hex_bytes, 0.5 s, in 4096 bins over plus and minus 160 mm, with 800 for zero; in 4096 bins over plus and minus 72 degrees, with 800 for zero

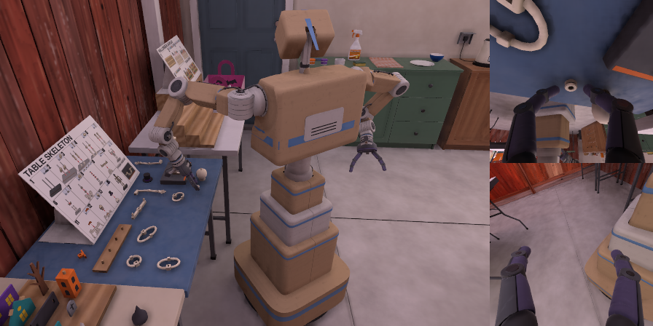R 575 827 1282, -16 51 -85, -91 26 33, 126, tips 0 -74 146, 0 74 147. L -229 860 1206, 40 91 13, -31 0 95, 38, tips 0 27 146, 0 -27 147. Base. Camera 881, 0 53 85, 100 1 0

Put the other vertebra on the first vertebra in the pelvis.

7FC7FD7FF8008008000008008008008008008008227F3857800800800B738007DC7FE80081A7FD800800800
